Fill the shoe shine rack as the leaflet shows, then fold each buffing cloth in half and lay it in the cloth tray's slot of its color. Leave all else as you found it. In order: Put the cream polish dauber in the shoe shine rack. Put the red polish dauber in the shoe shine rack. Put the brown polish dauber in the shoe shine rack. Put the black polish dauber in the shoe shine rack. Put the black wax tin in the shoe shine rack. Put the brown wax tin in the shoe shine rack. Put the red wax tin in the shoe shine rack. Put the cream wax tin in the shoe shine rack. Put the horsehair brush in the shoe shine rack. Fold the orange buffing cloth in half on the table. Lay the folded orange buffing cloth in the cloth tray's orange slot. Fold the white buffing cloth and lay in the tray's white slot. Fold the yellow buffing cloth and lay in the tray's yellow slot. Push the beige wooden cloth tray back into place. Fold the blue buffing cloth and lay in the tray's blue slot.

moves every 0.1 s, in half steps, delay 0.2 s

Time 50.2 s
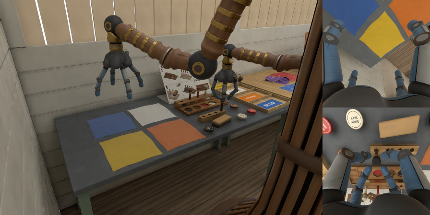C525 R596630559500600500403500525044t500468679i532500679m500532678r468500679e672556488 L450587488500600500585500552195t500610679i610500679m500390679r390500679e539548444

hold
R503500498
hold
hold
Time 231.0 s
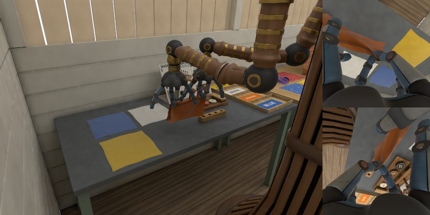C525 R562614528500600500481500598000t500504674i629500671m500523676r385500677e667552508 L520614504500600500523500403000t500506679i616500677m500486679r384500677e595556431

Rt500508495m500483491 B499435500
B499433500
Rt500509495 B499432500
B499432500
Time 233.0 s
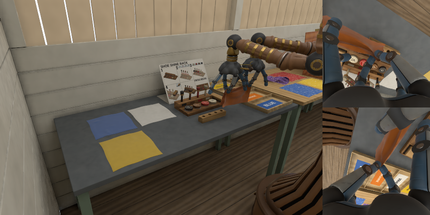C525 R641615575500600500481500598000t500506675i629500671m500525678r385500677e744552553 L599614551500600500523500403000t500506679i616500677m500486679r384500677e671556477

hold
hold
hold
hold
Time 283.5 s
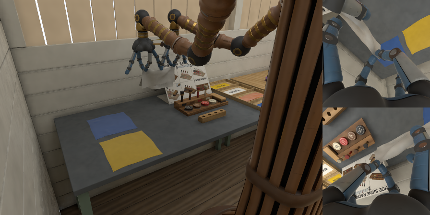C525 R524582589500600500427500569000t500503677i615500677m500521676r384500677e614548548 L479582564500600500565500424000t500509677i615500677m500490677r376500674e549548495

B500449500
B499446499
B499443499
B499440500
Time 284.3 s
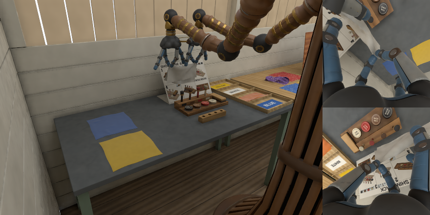C525 R564582612500600500427500569000t500503677i615500677m500521676r384500677e657548573 L519582588500600500565500424000t500509677i615500677m500490677r376500674e592548520

B498434499
B499434499
B499434500
B499435500
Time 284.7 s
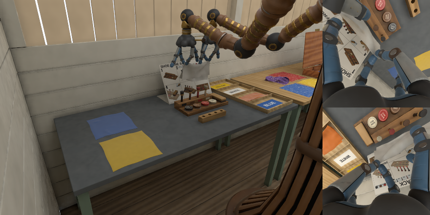C525 R590582627500600500427500569000t500503677i615500677m500521676r384500677e683548588 L545582602500600500565500424000t500509677i615500677m500490677r376500674e618548535

B499436499
B499438499
B499440500
B499443500
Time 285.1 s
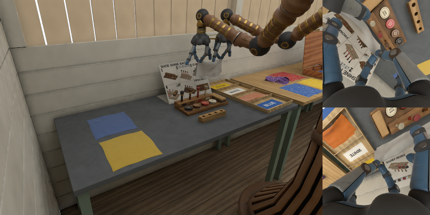C525 R615582641500600500428500569000t500503677i615500677m500521676r384500677e707548602 L570582617500600500565500424000t500509677i615500677m500490677r376500674e642548549

B499445500
B499448500
B499452500
B499456499
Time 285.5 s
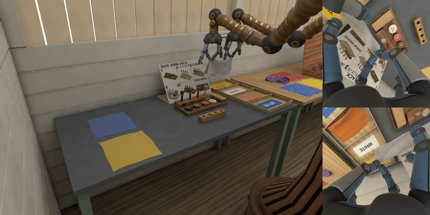C525 R637582654500600500428500569000t500503677i615500677m500521676r384500677e728548614 L592582630500600500565500424000t500509677i615500677m500490677r376500674e664548561

B499460499
B500465500
B500469500
B500474500
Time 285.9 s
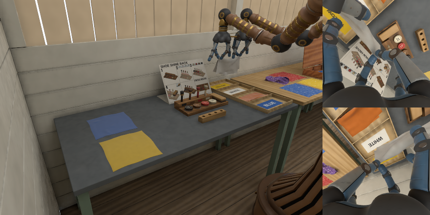C525 R655582664500600500428500569000t500503677i615500677m500521676r384500677e744548623 L610582640500600500564500424000t500509677i615500677m500490677r376500674e679548570

B499479500
B499484500
B500489500
hold
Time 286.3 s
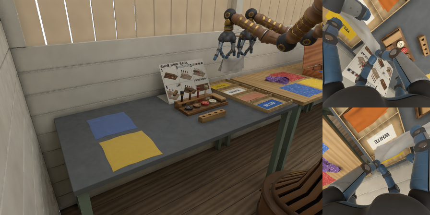C525 R663582669500600500428500569000t500503677i615500677m500521676r384500677e753548628 L618582645500600500564500424000t500509677i615500677m500490677r376500674e688548575

hold
hold
hold
hold
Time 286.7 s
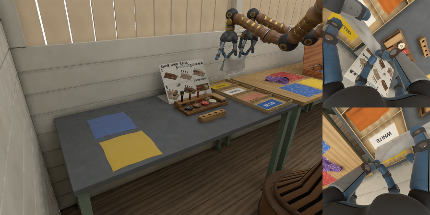C525 R665582670500600500428500569000t500503677i615500677m500521676r384500677e753548629 L619582646500600500564500423000t500509677i615500677m500490677r376500674e689548576

hold
hold
hold
hold
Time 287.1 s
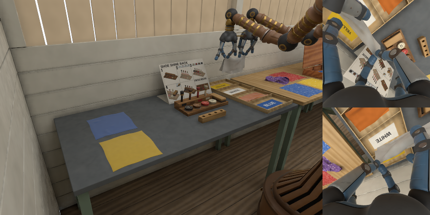C525 R665582670500600500428500569000t500503677i615500677m500521676r384500677e754548629 L619582645500600500564500423000t500509677i615500677m500490677r376500674e689548576

hold
hold
hold
hold
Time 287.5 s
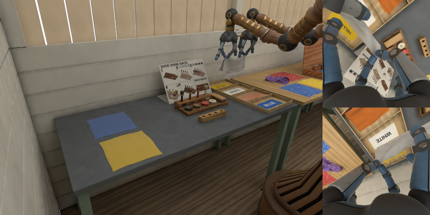C525 R664582670500600500428500569000t500503677i615500677m500521676r384500677e754548629 L619582645500600500564500424000t500509677i615500677m500490677r376500674e689548576

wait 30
R500502500 L500502500
R500506504 L500506504e504486511
R501512511 L502512512e512478518
R504516516 L505516518e506480515
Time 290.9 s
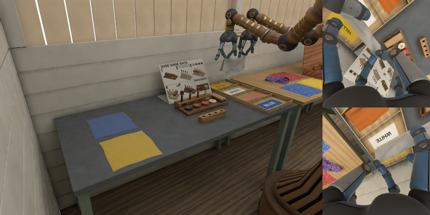C525 R664583670500600500428500569000t500503677i615500677m500521676r384500677e754548629 L619583646500600500564500424000t500509677i615500677m500490677r376500674e689547576

R507522521 L505520520
R506524524 L505524522
R504524523 L505526522
R504522523 L505524522
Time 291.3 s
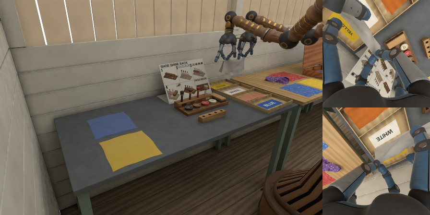C525 R665588675500600500428500569000t500503677i615500677m500521676r384500677e754547630 L620588651500600500564499423000t500509677i615500677m500490677r376500674e690544578

R504522523 L505524522
R504524523 L505526522
R504524523 L505526522
R505524522 L504524523
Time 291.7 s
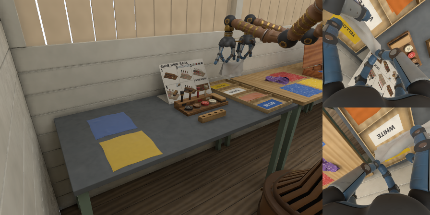C525 R666594681500600499428501569000t500503677i615500677m500521676r384500677e754546630 L621594657500600499565499424000t500509677i615500677m500490677r376500674e689543579

R505522522 L504522523
R505522522 L504524523
R505522522 L505524520
R505524520 L505524518
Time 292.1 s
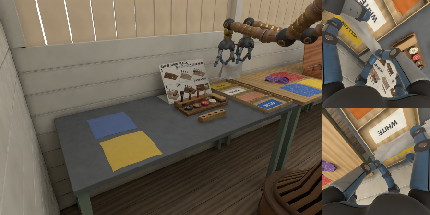C525 R667600688500600499428501569000t500503677i615500677m500521676r384500677e754545631 L622601663500600499564499424000t500509677i615500677m500490677r376500674e687541581

R504526519 L504526519
R504528519 L503528517
R504530516 L502530512
R504532511 L501532511
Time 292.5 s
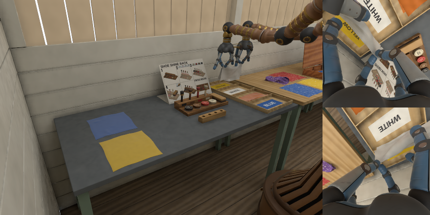C525 R668606692500600499428500569000t500503677i615500677m500521676r384500677e753544632 L623606668500600499564499424000t500509677i615500677m500490677r376500674e684539582

R501532506 L501532506
R499534503 L500532504
R500534500 L497534502
R500534500 L497534499
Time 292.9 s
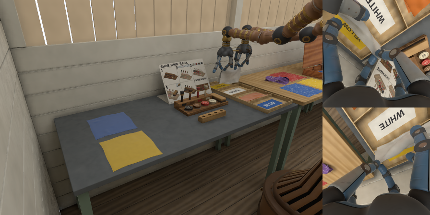C525 R668614695500600499428500569000t500503677i615500677m500521676r384500677e752544632 L623614670500600499564499424000t500509677i615500677m500490677r376500674e681538583

R499528498 L499528498
R498520497 L501522497
R501514497 L500514496
R501508497 L500508496
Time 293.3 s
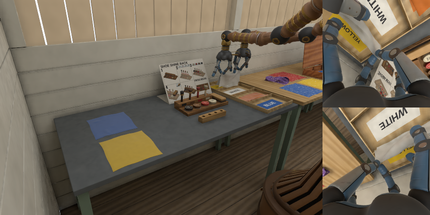C525 R668620695500600500428500569000t500503677i615500677m500521676r384500677e750544631 L622621671500600500564500424000t500509677i615500677m500490677r376500674e679539582

hold
hold
L503498496
hold
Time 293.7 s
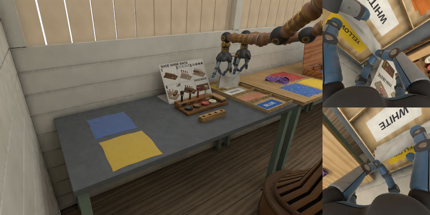C525 R668622695500600500428500569000t500503677i615500677m500521676r384500677e750544630 L622622671500600500564500424000t500509677i615500677m500490677r376500674e678539582

hold
hold
L500498496
L499496494
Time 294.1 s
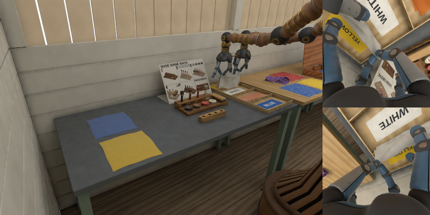C525 R668622695500600500428500569000t500503677i615500677m500521676r384500677e750544630 L622622671500600500564500423000t500509677i615500677m500490677r376500674e678539582

hold
hold
hold
hold
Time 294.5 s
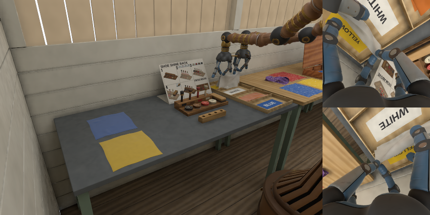C525 R668622695500600500428500569000t500503677i615500677m500521676r384500677e750544630 L622622670500600500564500424000t500509677i615500677m500490677r376500674e678539582

L501498497
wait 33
R503496494 L502496492
R508492489 L507494487
R512486484 L512490480
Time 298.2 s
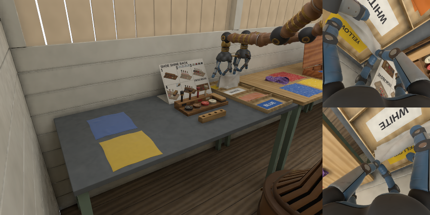C525 R668622695500600500428500569000t500503677i615500677m500521676r384500677e751545630 L622622670500600500564500424000t500509677i615500677m500490677r376500674e679539582

R512482480 L514486476
R514482476 L518486471
R515484473e518510499 L518490467
R516486471 L520492466
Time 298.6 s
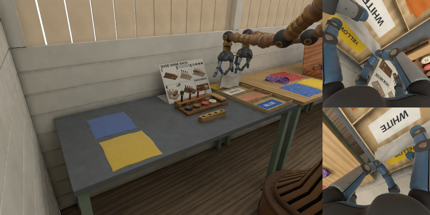C525 R670619691500600500428500569000t500503677i615500677m500521676r384500677e755549628 L625620666500600500564500424000t500509677i615500677m500490677r376500674e685544578

R518492467 L520496466
R520496466 L520498466
R521496468 L520498466
R518498467 L520500466
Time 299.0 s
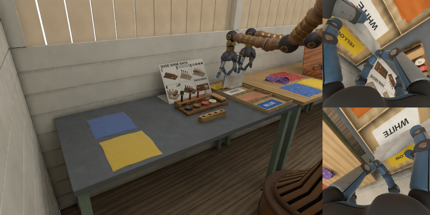C525 R674617685500600500428499569000t500503677i615500677m500521676r384500677e761554626 L630619659500600501564501423000t500509677i615500677m500490677r376500674e691551572

R519498464 L521500468
R520498466 L520500466
R520498466 L518500467
R518498467 L518502467
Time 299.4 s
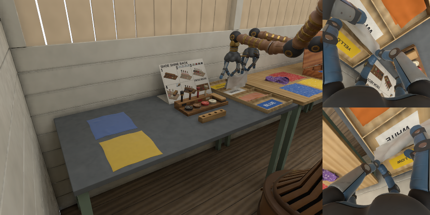C525 R679616677499600500428499569000t500503677i615500677m500521676r384500677e766560621 L635619651500600500564500423000t500509677i615500677m500490677r376500674e695557566

R517500470 L518504467
R519506469 L518508467
R519508469 L519514469e513512482
R514510472 L513514474
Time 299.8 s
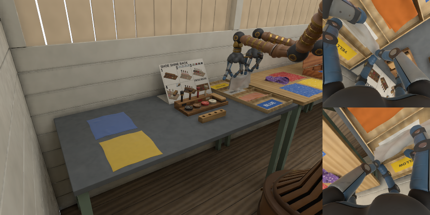C525 R683617671499600500428499569000t500503677i615500677m500521676r384500677e770565616 L638620645500600500564500424000t500509677i615500677m500490677r376500674e699562560

R509510479 L512512480
R507508487 L507508484
R504504491 L504506491
hold
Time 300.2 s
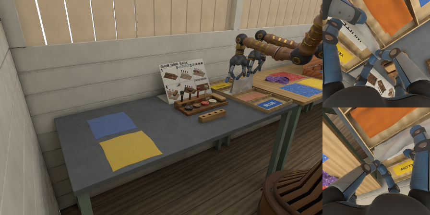C525 R685619667500600500428500569000t500503677i615500677m500521676r384500677e772568612 L641623641500600500564500423000t500509677i615500677m500490677r376500674e701565555

hold
R501500497 L500500496
R502504499 L500504496
R500510500 L499508498
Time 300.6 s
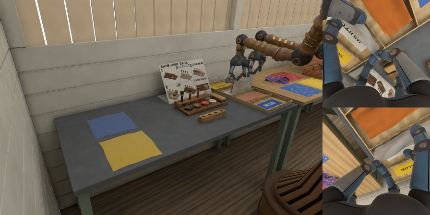C525 R686620667500600500428500569000t500503677i615500677m500521676r384500677e772568611 L641623641500600500564500424000t500509677i615500677m500490677r376500674e701565555

R499514498 L499512498
R497516502 L497514499
R494514506 L497514502
R494510510 L495512507
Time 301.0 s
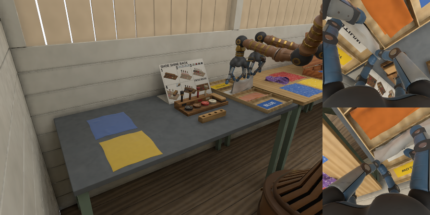C525 R685623667500600500428500569000t500503677i615500677m500521676r384500677e772568611 L641626641500600500564500424000t500509677i615500677m500490677r376500674e700565555

R492508511 L492508511
R489508513 L491506512
R489508513 L491506512
R491508512 L491506512
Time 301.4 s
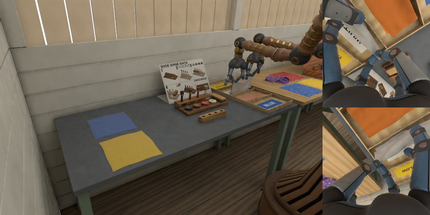C525 R683626671500600500428500569000t500503677i615500677m500521676r384500677e770566613 L639629644500600500564500424000t500509677i615500677m500490677r376500674e699564557

R492510511 L492508511
R492510511 L491508509
R492512511 L490508508
R492514511 L491510509
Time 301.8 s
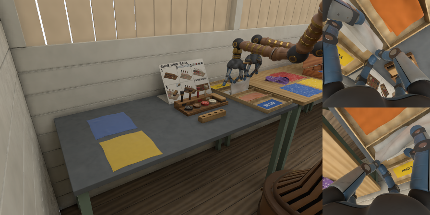C525 R681629674500600500428500569000t500503677i615500677m500521676r384500677e768564615 L637631647500600500564500424000t500509677i615500677m500490677r376500674e697562560

R493514508 L491510509
R491512509 L493510508
R491512509 L493510508
R493512508 L493512508
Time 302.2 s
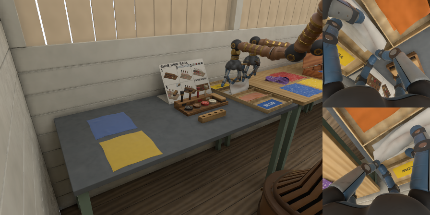C525 R679632677500600500428500569000t500503677i615500677m500521676r384500677e766563617 L635634649500600500564499423000t500509677i615500677m500490677r376500674e695560562

R494514510e489484518 L493510508
R494512510 L494510510
R494512510 L494512510
R493512508 L493512508
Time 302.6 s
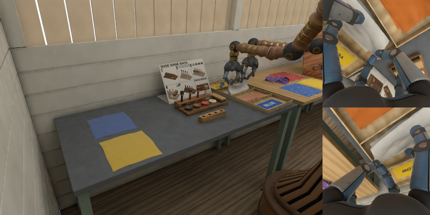C525 R678635679500600500428500569000t500503677i615500677m500521676r384500677e764560619 L634637652500600500564500423000t500509677i615500677m500490677r376500674e692558565

R491512509 L495512507
R491514509 L495512507
R492514511 L492512507
R492512511 L490512508
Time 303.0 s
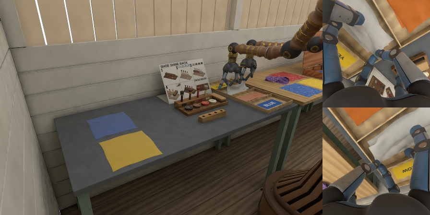C525 R676639682500600500428500569000t500503677i615500677m500521676r384500677e761558621 L633640654500600500564499424000t500509677i615500677m500490677r376500674e690556567

R492512511 L493512508
R492512511 L495510507
R493512508 L495510507
R492514507 L493510508
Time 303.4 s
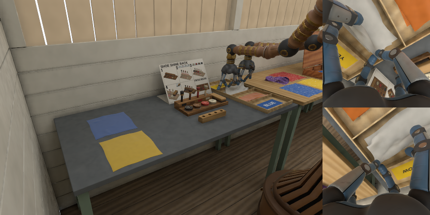C525 R675642685500600500428500569000t500503677i615500677m500521676r384500677e757555623 L631643657500600500564500424000t500509677i615500677m500490677r376500674e687554569

R493514508 L492510507
R494512510 L492512507
R494512510 L492512507
R493514508 L495510507
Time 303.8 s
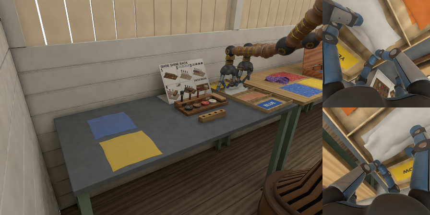C525 R673646688500600500428500569000t500503677i615500677m500521676r384500677e753552624 L629647659500600500564500424000t500509677i615500677m500490677r376500674e683552572

R493512508 L496510509
R494510506 L495508507
R497508506 L496506505
R499504503 L497502502
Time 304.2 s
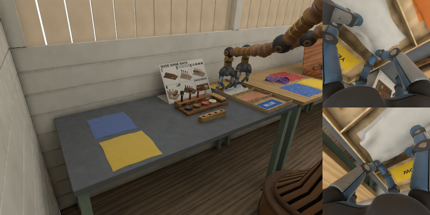C525 R671649690500600500428500569000t500503677i615500677m500521676r384500677e748548625 L628649661500600500564499423000t500509677i615500677m500490677r377500674e679549574

R500500500 L499500498
R501498497 L501500497
hold
hold
